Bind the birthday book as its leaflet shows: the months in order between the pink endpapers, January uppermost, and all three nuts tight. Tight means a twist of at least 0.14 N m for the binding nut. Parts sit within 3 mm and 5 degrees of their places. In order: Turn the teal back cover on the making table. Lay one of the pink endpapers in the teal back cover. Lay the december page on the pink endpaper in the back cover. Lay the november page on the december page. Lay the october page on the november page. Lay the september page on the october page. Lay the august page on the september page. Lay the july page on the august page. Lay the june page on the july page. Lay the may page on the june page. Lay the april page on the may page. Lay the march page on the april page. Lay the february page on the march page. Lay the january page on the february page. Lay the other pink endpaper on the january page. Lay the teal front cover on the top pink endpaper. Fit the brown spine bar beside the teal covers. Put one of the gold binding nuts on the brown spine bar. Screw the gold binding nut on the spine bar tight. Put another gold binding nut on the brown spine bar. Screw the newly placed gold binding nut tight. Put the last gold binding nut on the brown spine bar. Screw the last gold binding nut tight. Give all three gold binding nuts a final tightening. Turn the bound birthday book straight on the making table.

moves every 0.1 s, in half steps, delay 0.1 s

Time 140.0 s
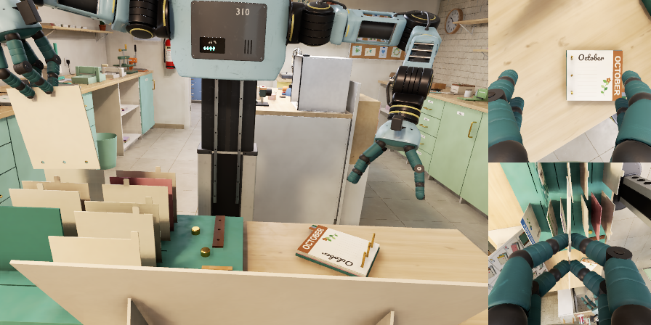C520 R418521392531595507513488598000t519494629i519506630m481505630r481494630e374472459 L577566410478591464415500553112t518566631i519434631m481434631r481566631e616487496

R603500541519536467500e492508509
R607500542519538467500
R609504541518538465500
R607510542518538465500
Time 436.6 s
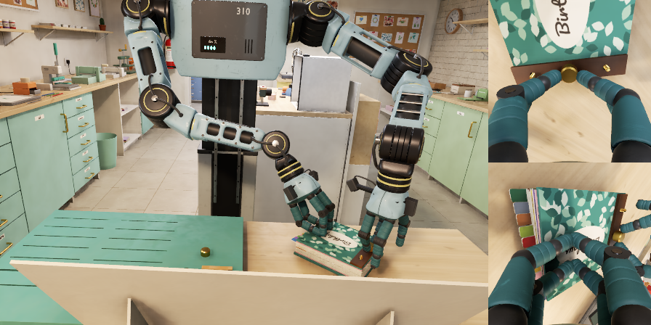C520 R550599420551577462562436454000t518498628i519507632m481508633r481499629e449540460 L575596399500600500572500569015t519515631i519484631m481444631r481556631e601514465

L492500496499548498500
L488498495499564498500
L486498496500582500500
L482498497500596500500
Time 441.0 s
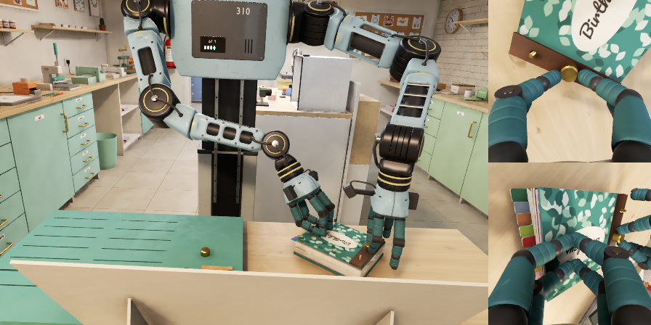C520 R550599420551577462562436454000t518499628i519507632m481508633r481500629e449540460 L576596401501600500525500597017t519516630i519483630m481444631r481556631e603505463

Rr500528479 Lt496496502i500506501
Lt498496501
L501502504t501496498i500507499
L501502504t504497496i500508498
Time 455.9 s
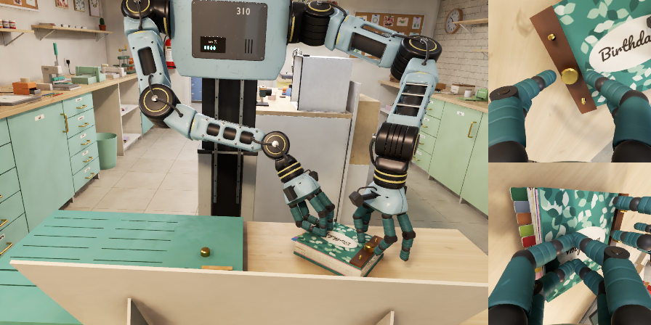C520 R550599420551577462562436454000t518500627i519507632m481508633r481501628e449540460 L575596405501600501450500586030t518523631i519477631m481444631r481556631e604505465

L481498514500368500500
L480498510500370500500
L479498507500368500500
L478498503500370500500
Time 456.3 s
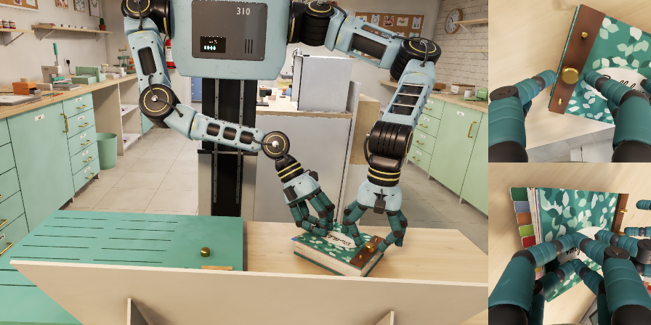C520 R550599420551577462562436454000t518500627i519507632m481508633r481501628e449540460 L572596406500600501404500529030t518523631i519477631m481444631r481556631e605506466

L478498496500368500500e493506492
L479498494500368500500
L480498489500368500500
L481498487500370500500
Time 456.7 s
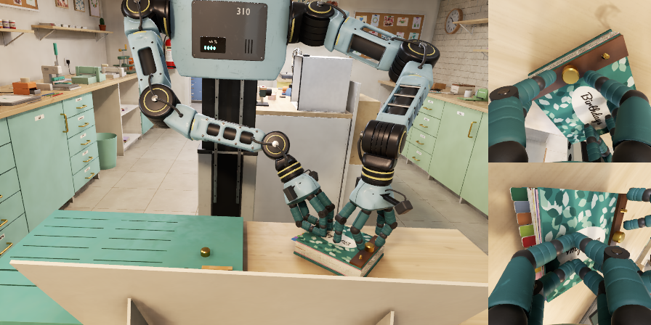C520 R550599420551577462562436454000t518500627i519507632m481508633r481501628e449540460 L569596406499600501411500455030t518523631i519477631m481444631r481556631e604507466

L483498484500370500500
L488498483500370500500
L492500482500368500500
L497500482499368498500
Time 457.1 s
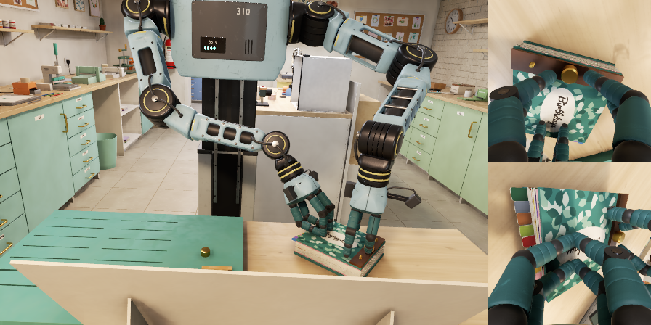C520 R550599420551577462562436454000t518500627i519507632m481508633r481501628e449540460 L567596404499600500456500410030t518523631i519477631m481444631r481556631e602509464

L500500481499368498500
L505498482499370498500
L507498483500370500500e491506492
L512498484500370500500
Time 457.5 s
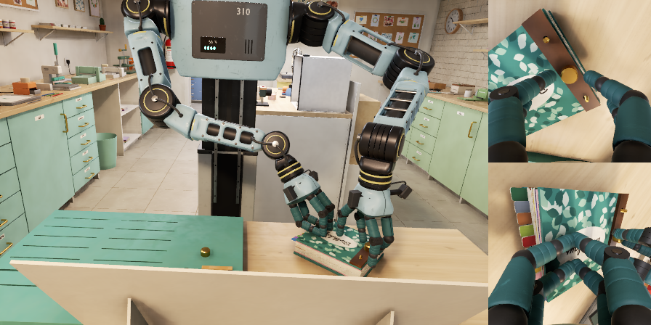C520 R550599420551577462562436454000t518500627i519507632m481508633r481501628e449540460 L567596400500600499539500408030t518523631i519477631m481444631r481556631e600512463

L515498487500368500500
L516500491500368500500
L517500495500368500500
L518500498500370500500
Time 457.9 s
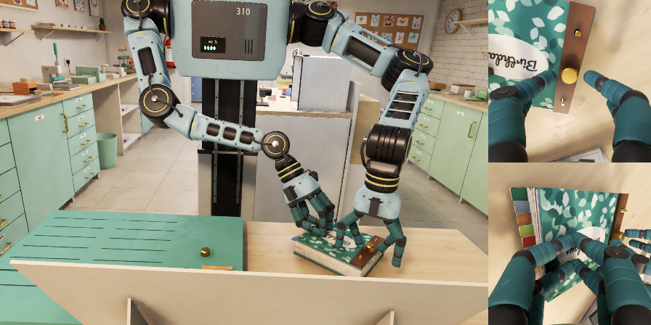C520 R550599420551577462562436454000t518500627i519507632m481508633r481501628e449540460 L570596397500600499591500460030t518523631i519477631m481444631r481556631e599513462

L520498502499372498500
L518498505499382498500
L515498508500396500500
L511498507500416500500
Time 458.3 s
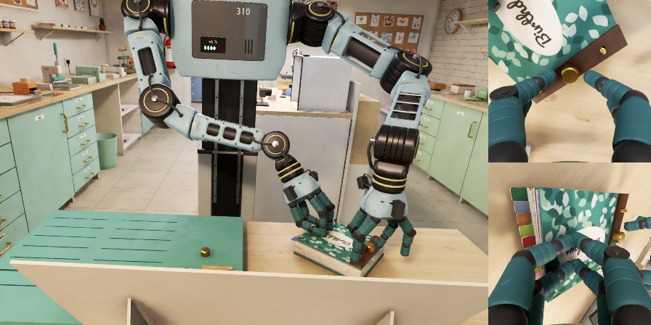C520 R550599420551577462562436454000t518500627i519507632m481508633r481501628e449540460 L573596398501600500595499531030t518523631i519477631m481444631r481556631e600514464

L507498508500434500500
L504498505500458500500
hold
hold
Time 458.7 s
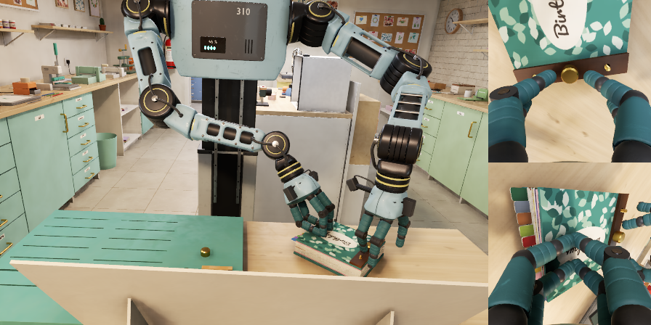C520 R550599420551577462562436454000t518500627i519507632m481508633r481501628e449540460 L574596399501600500574500567030t518523631i519477631m481444631r481556631e600514465

hold
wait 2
Lt500493500i500507500
Lt500491500i500508500
Li500507500
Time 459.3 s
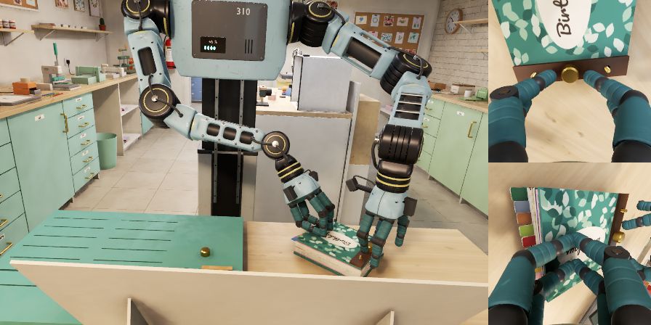C520 R550599420551577462562436454000t518500627i519507632m481508633r481501628e449540460 L575596399500600500572500570029t518523631i519478631m481444631r481556631e600514465

Li500504500
Lt500495500i500505499
Lt500493500i500507499
Lt500492499i500509498
Lt500491498i500511497
Lt500490496i500513496
Lt501490494i500513495
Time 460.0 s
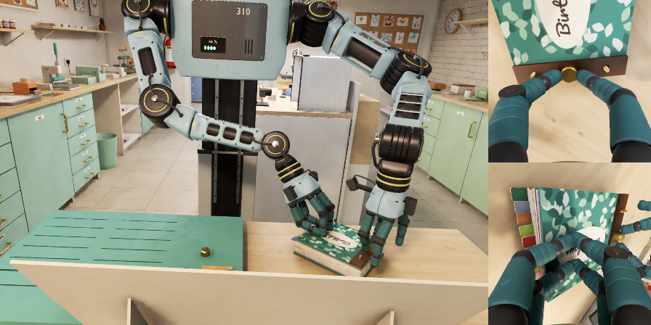C520 R550599420551577462562436454000t518500627i519507632m481508633r481501628e449540460 L575595399500600500572500569015t518515633i519484632m481444631r481556631e600514465

hold
hold
hold
hold
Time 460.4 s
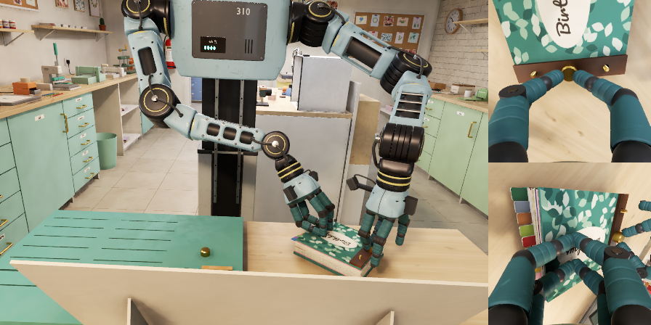C520 R550599420551577462562436454000t518500627i519507632m481508633r481501628e449540460 L575595399500600500572500569009t519511629i519486631m481444631r481556631e600514465

L496506501499514498500
L494506500499530498500t498509505i500498501
L491506499499550498500t497510505i500497501e497496490
L491508497500566500500t497512506i500496502
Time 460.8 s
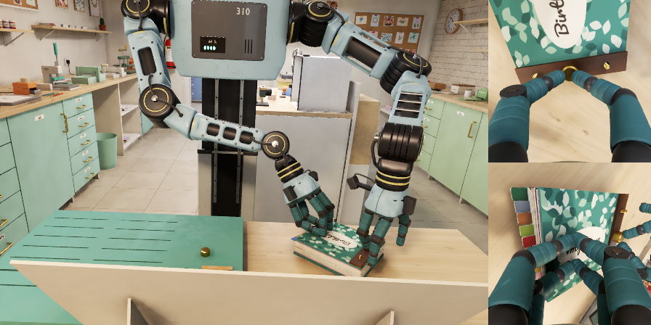C520 R550599420551577462562436454000t518500627i519507632m481508633r481501628e450540460 L574595398501600500578500562007t519510629i519487631m481444631r481556631e600514465

L490510495498582501500t497514505i500497501
L486508494498596501500t499511503i500500499
L481500500498604501500t502498499i500504498
L480498504500608500500t503492497i500507497
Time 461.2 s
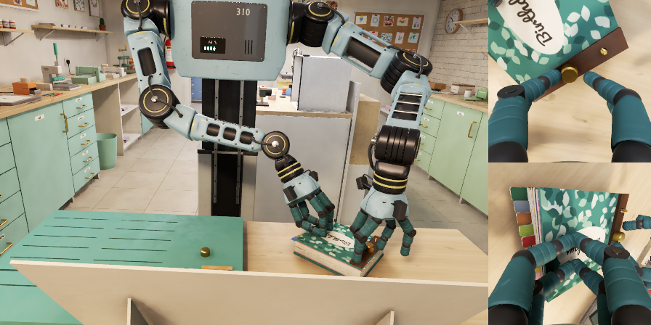C520 R550599420551577462562436454000t518500627i519507632m481508633r481501628e449540460 L572596397500600500598500520025t516524635i519483632m481444631r481556631e600514463

L480496504500610500500t502491497i500510497
L483498505499610498500i500511497
L484500509500610500500t500495498i500511497
L487500510500610500500t500492497
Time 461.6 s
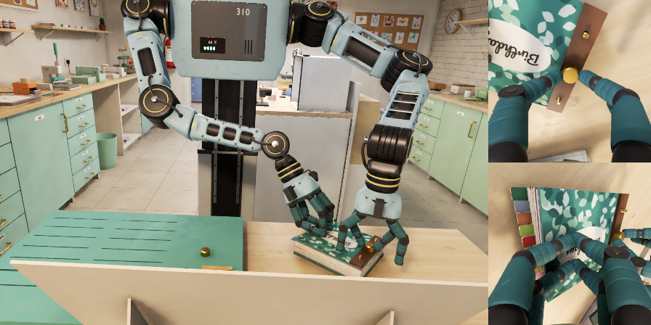C520 R550599420551577462562436454000t518500627i519507632m481508633r481501628e449540460 L569596397500600499594500466016t519517632i519485631m481444631r481556631e599513462

L490500514500610500500t500490496i500511497
L490500514500608500500t500488495
L491500518500608500500t500487495i500512496
L493500519500610500500t500487496i500513495
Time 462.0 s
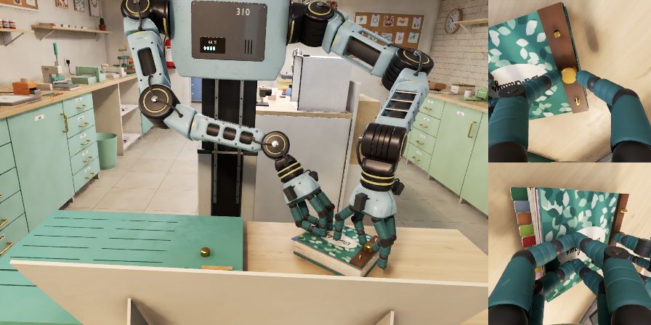C520 R550599420551577462562436454000t518500627i519507632m481508633r481501628e449540460 L567596399500600500549500413013t519513630i519484632m481444631r481556631e600512462

L496502520500610500500e509486503
L498502521500610500500
L500504521500608500500
L504506520501608502500
